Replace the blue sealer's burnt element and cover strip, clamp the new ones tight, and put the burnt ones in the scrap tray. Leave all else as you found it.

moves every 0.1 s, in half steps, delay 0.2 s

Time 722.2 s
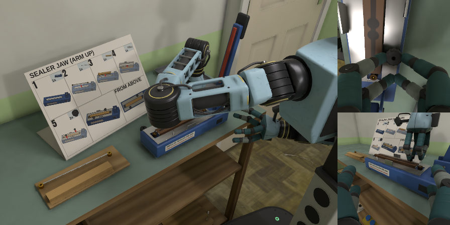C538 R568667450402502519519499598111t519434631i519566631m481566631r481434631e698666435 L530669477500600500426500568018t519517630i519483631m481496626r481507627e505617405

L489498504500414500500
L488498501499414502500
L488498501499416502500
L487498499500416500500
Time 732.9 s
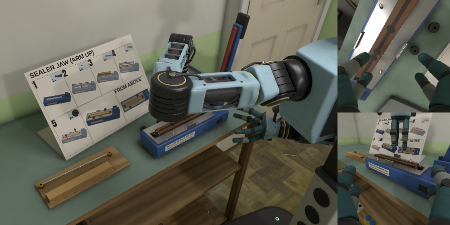C538 R568667449402502519519499598111t519434631i519566631m481566631r481434631e698666435 L517660466500600500407500536074t518546631i519455631m481455631r481545631e508599390

L524508487500534500500t500506500i500493500m500494500r500506500
L524510487500534500500m500495500r500505500
L521510488500532500500t500505500i500494500m500493500r500507500
L518508489500528500500t500504500m500495500r500505500
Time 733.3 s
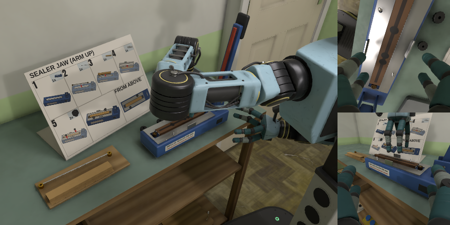C538 R568667449402502519519499598111t519434631i519566631m481566631r481434631e698666435 L521661463500600500417500555088t518552631i519448631m481449631r481551631e508597389

L512504492500520500500
hold
L503500499
hold
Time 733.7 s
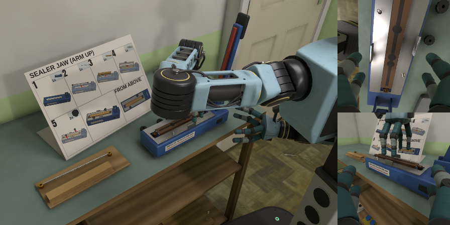C538 R568667449402502519519499598111t519434631i519566631m481566631r481434631e698666435 L523663462499600500427499569098t518558631i519443631m481443631r481557631e509595388

hold
L504510500
L504520500
L503528499
L500530500
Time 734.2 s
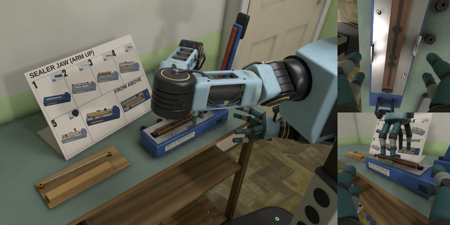C538 R568667449402502519519499598111t519434631i519566631m481566631r481434631e698666435 L524663461500600500428500570099t518558631i519442631m481442631r481558631e509595388

L500530500
L502528501500500500500
L503518499
hold
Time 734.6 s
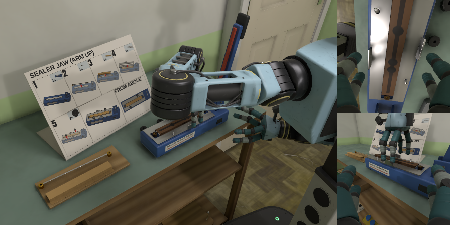C538 R568667449402502519519499598111t519434631i519566631m481566631r481434631e698666435 L524668461500600500428500570099t518558631i519442631m481442631r481558631e508597389

hold
hold
Lt500494500i500506500m500506500r500494500
Lt500498501i500503501m500504501r500497501
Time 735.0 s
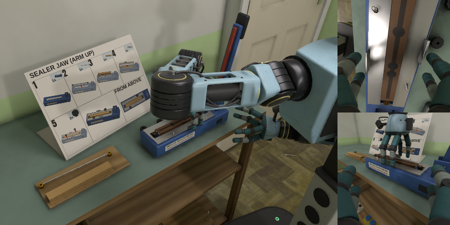C538 R568667449402502519519499598111t519434631i519566631m481566631r481434631e698666435 L524671461500600500428500570099t518558631i519442631m481442631r481558631e508597389

Lt500492501i500513502m500513502r500487502
Lt500495500i500504500m500505500r500496500
Lt500497499i500502499
Lt500503500i500495499m500501499r500500499
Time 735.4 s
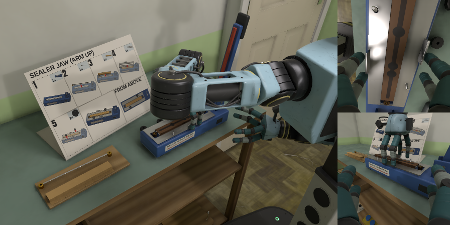C538 R568667449402502519519499598111t519434631i519566631m481566631r481434631e698666435 L524671461500600500428500570087t518552632i519450632m481450632r481551632e508597389

Lt500503500i500496499r500498499
Lt500493500i500508500m500507500r500493500
Lt500484500i500521500m500518500r500483500
L502500501t500497500i500503500m500500499r500499500
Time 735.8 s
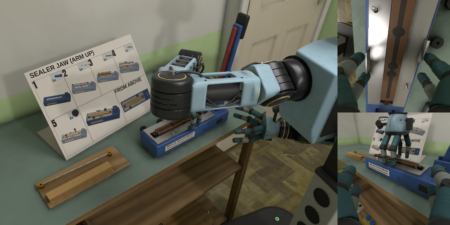C538 R568667449402502519519499598111t519434631i519566631m481566631r481434631e698666435 L524671461500600500428500570090t518554631i519447631m481452631r481548631e508597389

Lt500497501i500506501m500504500r500496500
Lt500491500i500516500m500509499r500491499
Lt500489500i500517500r500488499
Lt500488500i500517500m500511499r500489499
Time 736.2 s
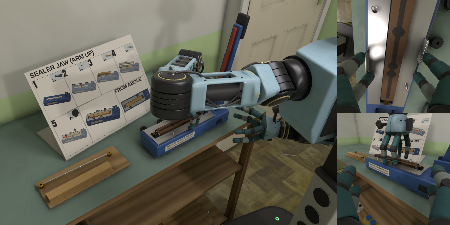C538 R568667449402502519519499598111t519434631i519566631m481566631r481434631e698666435 L524671461500600500428500570083t518550631i519451631m481459631r481541632e508597389

Lt500491500i500513500m500502500r500498500
Lt500493500i500510500m500496500r500504500
Lt500495500i500508500m500493500r500507500
L503498499t500496500i500507500m500492500r500507500
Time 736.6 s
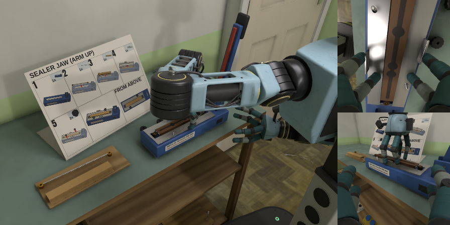C538 R568667449402502519519499598111t519434631i519566631m481566631r481434631e698666435 L524671461500600500428500570082t518549631i519451631m481470631r481531631e508597389

L503496499i500506500r500506500
L502494501t500497500i500505500m500495500r500505500
L502492501
L502490501
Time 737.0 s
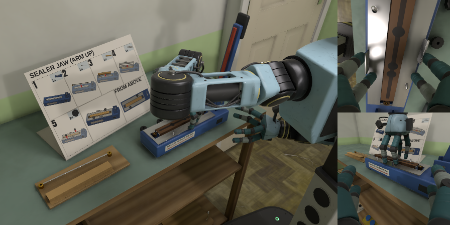C538 R568667449402502519519499598111t519434631i519566631m481566631r481434631e698666435 L524671461500600500428500570083t518550630i519451631m481462631r481538631e508597389

L502490501i500504500m500498500r500502500
L503490499t500497501
L503488499
L503486499i500504501
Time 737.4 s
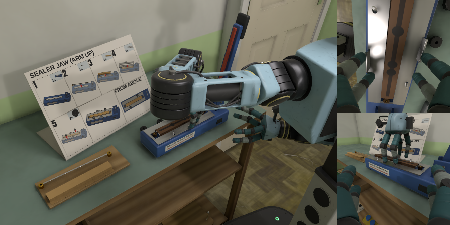C538 R568667449402502519519499598111t519434631i519566631m481566631r481434631e698666435 L524670462500600500428500570083t518550630i519450631m481460631r481541631e508597389

L503486499
L502488501
L502488501t500498500i500502500m500495500r500504500
L502488501t500500499i500499500m500494500r500506500
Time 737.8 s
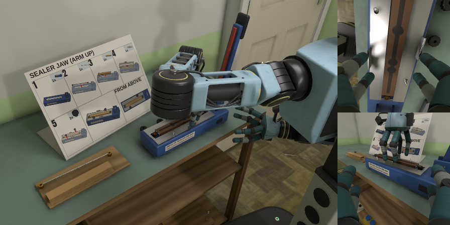C538 R568667449402502519519499598111t519434631i519566631m481566631r481434631e698666435 L524667461500600500428500570078t518547631i519453631m481459631r481541631e508596389

L502500501t500501500
Lt500501500
hold
hold
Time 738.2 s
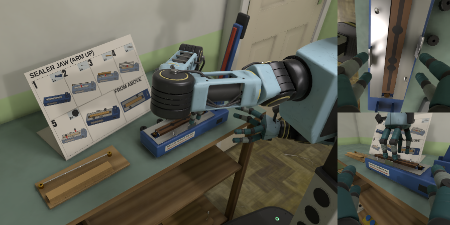C538 R568667449402502519519499598111t519434631i519566631m481566631r481434631e698666435 L524667462500600500428500570078t518547631i519453631m481454631r481546631e509596388

L503498499
Lt500502500i500498500m500497500r500503500
L503496499503500497500t500509500i500491500m500490500r500509500
L501496498508500493500t500504500i500498500m500497500r500502500
L501494498513500486500t500508500i500492500m500491500r500508500
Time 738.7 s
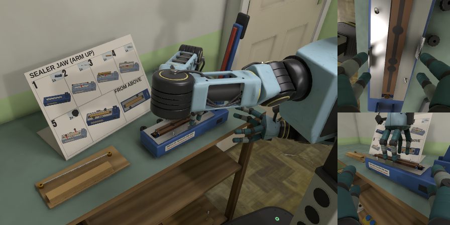C538 R568667449402502519519499598111t519434631i519566631m481566631r481434631e698666435 L524667461500600500428500570080t518548631i519452631m481452631r481548631e509596388

L501494498517500483500
L501496498519500482500t500504500
L501498498518500484500
L498502499515500487500m500499500
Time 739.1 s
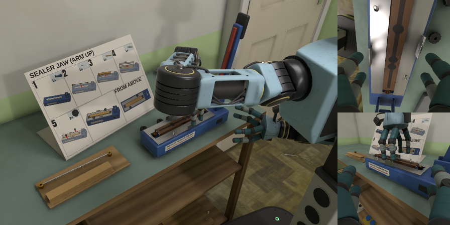C538 R568667449402502519519499598111t519434631i519566631m481566631r481434631e698666435 L524666461508599507428500570097t518557631i519444632m481444631r481556631e511591385

L498508499511498490500
L500512500509498491500
L500516500508500493500
L501514498
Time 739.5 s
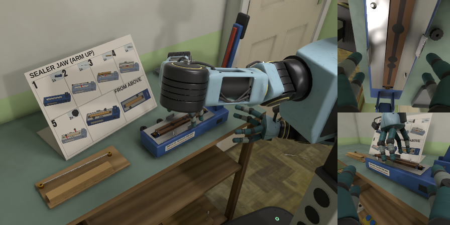C538 R568667449402502519519499598111t519434631i519566631m481566631r481434631e698666435 L524667461515598516428500569098t518558631i519443632m481442631r481557631e514587381

hold
hold
hold
Lt500498500i500501500m500502500r500498500
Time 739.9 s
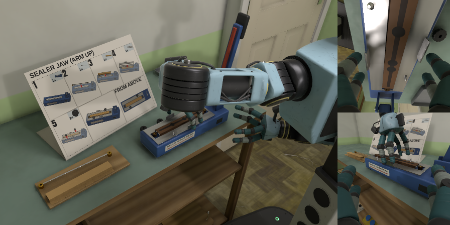C538 R568667449402502519519499598111t519434631i519566631m481566631r481434631e698666435 L523669461518597519428500570098t518558631i519443632m481442631r481557631e515586381

Lt500495500i500504500m500505500r500495500
hold
Lt500496500m500505500r500496500
Lt500496500i500503500m500505500r500495500
Lt500495500i500503500m500505500r500495500
Li500503500m500505500r500495500
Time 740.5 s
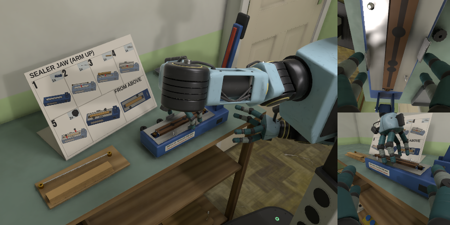C538 R568667449402502519519499598111t519434631i519566631m481566631r481434631e698666435 L523669461518597519428500570090t518553631i519447632m481447631r481553631e515586381

Lt500501500i500504500m500505500r500495500
Lm500505500r500495500
Li500499500m500505500r500495500
Lm500505500r500495500
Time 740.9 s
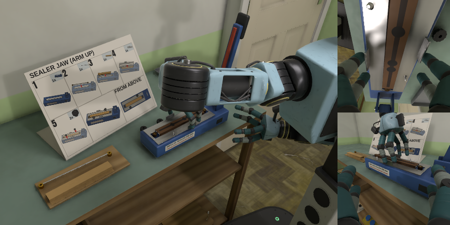C538 R568667449402502519519499598111t519434631i519566631m481566631r481434631e698666435 L523669461518597519428500570085t518550631i519449631m481452631r481548631e515586381

Lm500505500r500495500
Lm500505500r500495500
Lm500505500r500495500
Li500499500m500505500r500495500
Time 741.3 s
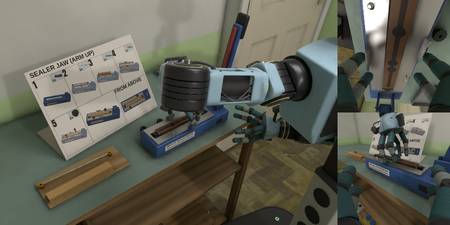C538 R568667449402502519519499598111t519434631i519566631m481566631r481434631e698666435 L523669461518597519428500570087t518552631i519449632m481458631r481542631e515586381

Lm500505500r500495500
Lm500505500r500495500
Lm500505500r500495500
Li500499500m500505500r500495500
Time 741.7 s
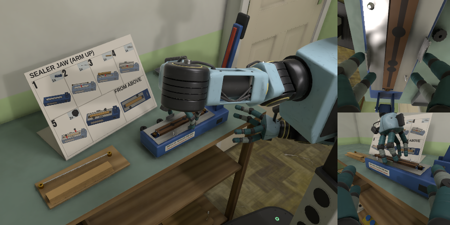C538 R568667449402502519519499598111t519434631i519566631m481566631r481434631e698666435 L523669461518597519428500570087t518552631i519448632m481463631r481537631e515586381

Lm500505500r500495500
Lm500505500r500495500
Li500499500m500505500r500495500
Lm500505500r500495500
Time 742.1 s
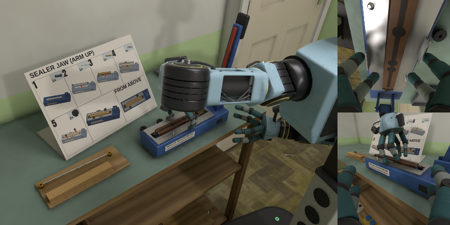C538 R568667449402502519519499598111t519434631i519566631m481566631r481434631e698666435 L523669461518597519428500570088t518552631i519447632m481468631r481531631e515586381

Lm500505500r500495500
Li500499500m500505500r500495500
Lm500505500r500494500
Lm500505500r500494500
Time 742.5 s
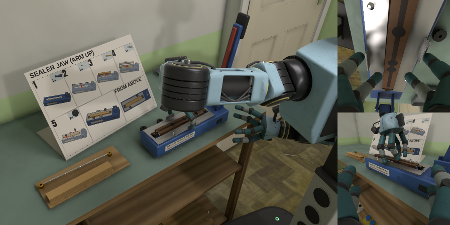C538 R568667449402502519519499598111t519434631i519566631m481566631r481434631e698666435 L523669461518597519428500570089t518552631i519447632m481474631r481526631e515586381

Li500499500m500505500r500495500
Lm500505500r500494500
Lm500505500r500495500
Li500499500m500505500r500495500
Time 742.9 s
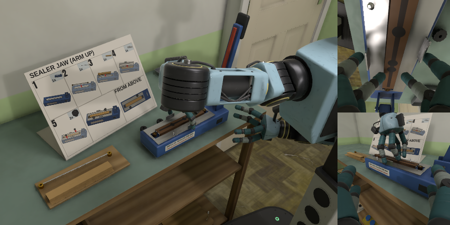C538 R568667449402502519519499598111t519434631i519566631m481566631r481434631e698666435 L523669461518597519428500570089t518552631i519446632m481479631r481520631e515586381

Lm500505500r500494500
Li500499500m500505500r500495500
Li500499500m500505500r500494500
Lm500505500r500494500
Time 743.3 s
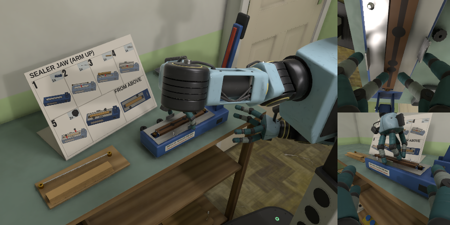C538 R568667449402502519519499598111t519434631i519566631m481566631r481434631e698666435 L523669461518597519428500570090t518552631i519445632m481485631r481514631e515586381

Li500499500m500505500r500494500
Lm500505500r500495500
Li500499500m500505500
Lt500492500i500512501m500511495r500489494
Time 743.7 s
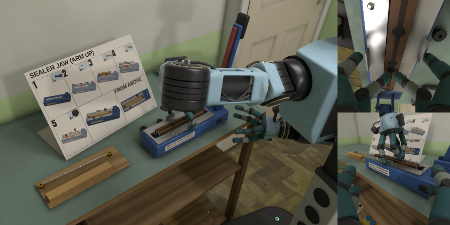C538 R568667449402502519519499598111t519434631i519566631m481566631r481434631e698666435 L523669461518597519428500570091t518552631i519444632m481490631r481507631e515586381

Lt500498500i500501499m500504499r500498499
Lt500501500i500503499
Lt500495500i500503500m500507497r500493497
Lt500483500i500523501m500521488r500478488
